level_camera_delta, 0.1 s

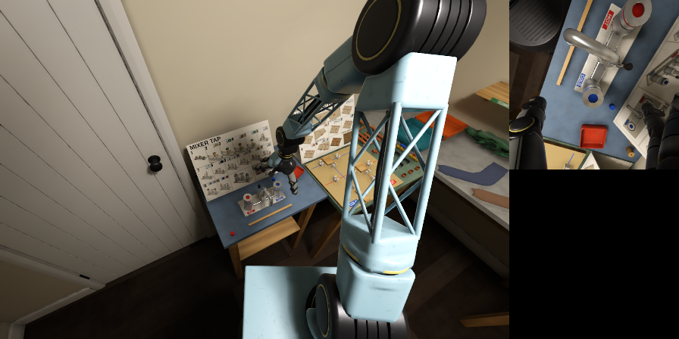R 112 769 573, -6 100 4, -76 -7 65, 152, tips 0 -91 177, 30 123 159, 0 90 179, -30 125 157. Base. Camera 906, 0 77 64, 100 0 0

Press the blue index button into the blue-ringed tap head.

R500499500500500500500t500502499i500503497m500497499
